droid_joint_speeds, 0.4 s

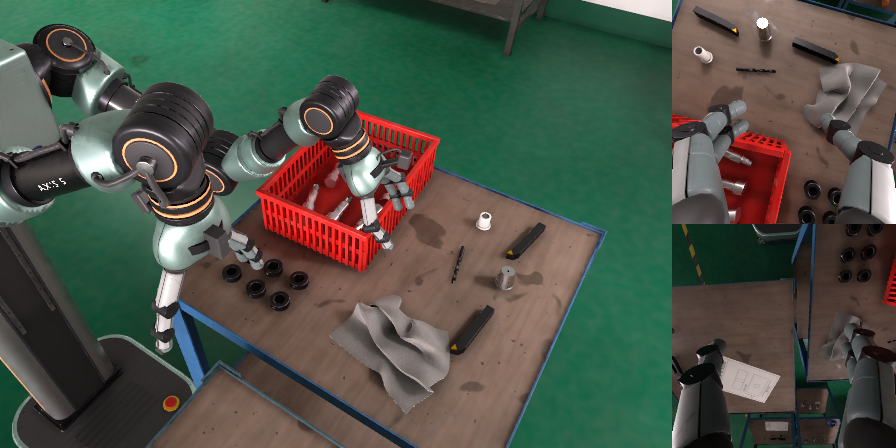R joints 105 -23 11 6 -115 -65, 624 13 1261, 0 0 -100, 0 100 0, 126, tips 0 -75 146, 12 74 147, -12 74 147. L joints 52 14 84 6 -107 97, 688 365 1119, 47 12 -87, 23 -97 -1, 81, tips 0 50 146, 12 -49 147, -12 -49 147. Torso joints 737. Camera 964 -227 1788, -38 57 -72, 83 55 0

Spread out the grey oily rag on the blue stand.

[0.00, 0.00, 0.00, 0.00, 0.00, 0.00, 0.00, 0.000, 0.000, 0.000, 0.000, 0.000, 0.000, 0.000, 0.000, 0.000, 0.35, -0.46, -0.71, -0.31, 0.12, -0.31, 0.35, 0.000, 0.000, 0.000, 0.000, 0.000, 0.000, 0.000, 0.000, 0.000, 0.000]
